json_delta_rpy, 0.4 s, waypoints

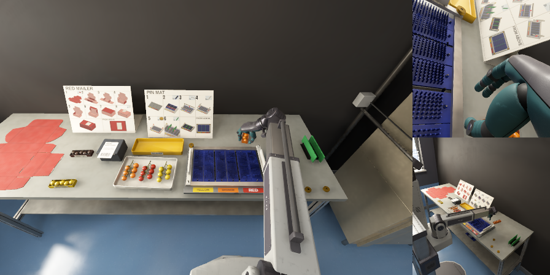R 722 -27 111, 0 0 -100, 48 88 0, 41, tips 14 20 122, 24 76 123, 6 76 123, -8 32 79, -18 32 71. Base. Head 1 46. Camera 37 176 832, 70 2 -72, 3 -100 0

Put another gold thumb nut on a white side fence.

{"arm": {"position": {"x": -0.7, "y": -2.3, "z": 0.3}, "rotation": {"roll": 0.2, "pitch": -0.1, "yaw": 0.0}, "grip": 0.44, "thumb": {"thumb_x": 0.2, "thumb_y": -0.1, "thumb_z": 0.0}, "index": {"index_x": 0.0, "index_y": 0.1, "index_z": 0.0}, "middle": {"middle_x": 0.0, "middle_y": 0.4, "middle_z": 0.0}, "ring": {"ring_x": 0.0, "ring_y": -0.2, "ring_z": -0.6}, "little": {"little_x": 0.4, "little_y": 0.3, "little_z": 0.3}}, "base": {"forward": -31.5, "left": -56.8, "turn_left": 0.0}, "head": {"pan": 0.1, "tilt": 0.0}}
